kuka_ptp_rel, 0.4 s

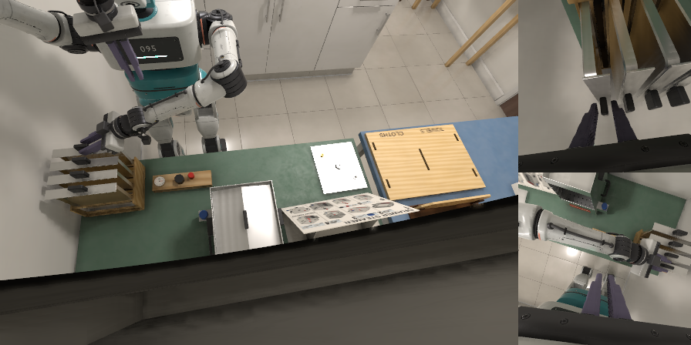R joints 145 18 -91 93 -41 98 -108, 302 -20 501, 8 4 -100, 15 -99 -3, 12. L joints 105 3 -112 96 121 -8 162, 376 -266 272, -2 -87 -50, 100 -2 0, 29. Torso joints 373. Base. Camera 868 191 1056, -37 14 -92, 17 98 8

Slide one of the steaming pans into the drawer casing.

R: PTP_REL {A1 0.12, A2 -0.07, A3 0.08, A4 -0.48, A5 0.11, A6 0.37, A7 -0.18}
L: PTP_REL {A1 0.60, A2 -0.95, A3 -0.70, A4 -0.63, A5 3.63, A6 0.66, A7 -3.02}
SET_torso({t1 -2.6})
